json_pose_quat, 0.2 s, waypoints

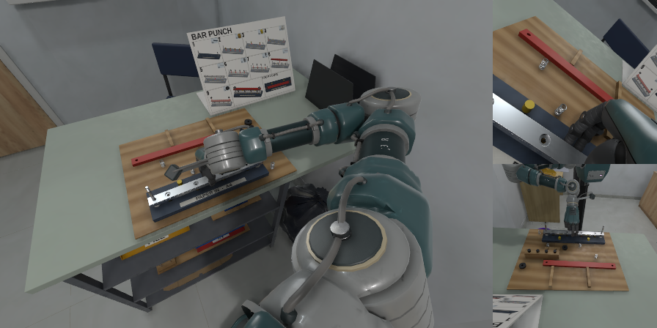R 433 -270 853, 2 1 -100, 93 -36 2, 23, tips 15 27 125, 24 65 125, 6 65 126, -10 43 56, -22 41 51. Base. Camera 104 -63 1348, 43 -48 -76, -75 -67 0
{"arm": {"position": [0.433, -0.270, 0.853], "rotation": [0.001, 0.825, 0.564, 0.013], "gripper": 0.023, "thumb": [0.015, 0.027, 0.125], "index": [0.024, 0.065, 0.125], "middle": [0.006, 0.065, 0.126], "ring": [-0.010, 0.043, 0.056], "little": [-0.022, 0.041, 0.051]}, "base": [0.000, 0.000, 0.000]}

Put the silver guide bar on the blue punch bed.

{"arm": {"position": [0.434, -0.269, 0.853], "rotation": [0.001, 0.824, 0.566, 0.013], "gripper": 0.027, "thumb": [0.015, 0.025, 0.125], "index": [0.023, 0.067, 0.125], "middle": [0.006, 0.067, 0.126], "little": [-0.021, 0.041, 0.051]}}
